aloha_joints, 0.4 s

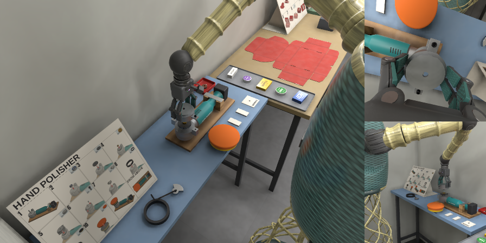R joints 109 34 49 111 96 57 -110, 673 -123 169, 0 0 -100, 0 100 0, 85. Torso joints 807. Base. Camera 162 527 929, 44 -55 -71, -80 -59 -4
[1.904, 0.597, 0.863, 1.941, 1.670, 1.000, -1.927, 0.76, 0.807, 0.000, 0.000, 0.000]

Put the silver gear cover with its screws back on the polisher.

[1.879, 0.590, 0.851, 1.932, 1.646, 0.979, -1.927, 0.67, 0.807, 0.000, 0.000, 0.000]
